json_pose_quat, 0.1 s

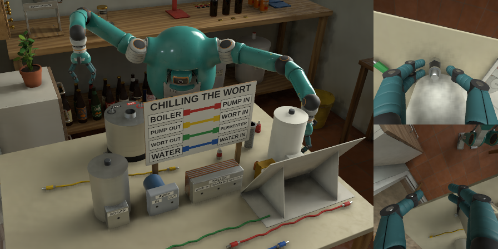R 300 -480 1000, 0 0 -100, 0 100 0, 49, tips 0 -34 146, 12 32 147, -12 33 147. L 602 512 813, 5 -9 -99, 87 50 0, 41, tips 0 30 146, 12 -29 147, -12 -29 147. Base. Camera 2029 -69 1877, -84 4 -55, 4 100 2
{"right": {"position": [0.300, -0.480, 1.000], "rotation": [0.001, 0.001, 1.000, 0.000], "gripper": 0.049, "thumb": [0.000, -0.034, 0.146], "index": [0.012, 0.032, 0.147], "middle": [-0.012, 0.033, 0.147]}, "left": {"position": [0.602, 0.512, 0.813], "rotation": [0.045, 0.499, 0.865, -0.026], "gripper": 0.041, "thumb": [0.000, 0.030, 0.146], "index": [0.012, -0.029, 0.147], "middle": [-0.012, -0.029, 0.147]}, "base": [0.000, 0.000, 0.000]}

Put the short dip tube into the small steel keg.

{"right": {"gripper": 0.050, "index": [0.012, 0.033, 0.147]}, "left": {"position": [0.602, 0.513, 0.812], "gripper": 0.018, "thumb": [0.000, 0.018, 0.146], "index": [0.012, -0.016, 0.147], "middle": [-0.012, -0.016, 0.147]}}
